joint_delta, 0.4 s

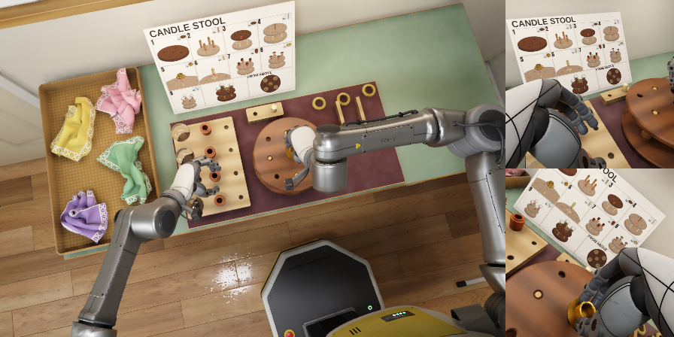R joints 84 33 -69 101 -128 88 -97, 597 37 164, 1 1 -100, 100 0 1, 17, tips 16 33 134, 25 65 135, 7 66 135, -11 47 60. L joints 51 85 -64 102 -62 30 -171, 584 273 167, -11 -53 -84, -98 21 0, 40, tips 14 -23 134, 26 -79 135, 6 -79 135, -11 -43 71. Torso joints 679. Base. Camera 423 217 1087, 17 -6 -98, -30 -95 0

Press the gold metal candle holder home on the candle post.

R496499496499496496501485t502521492i498490496m500491496r500500500 L500499500499500501500500t500500500i500501500m500500500r500500500 B500500500
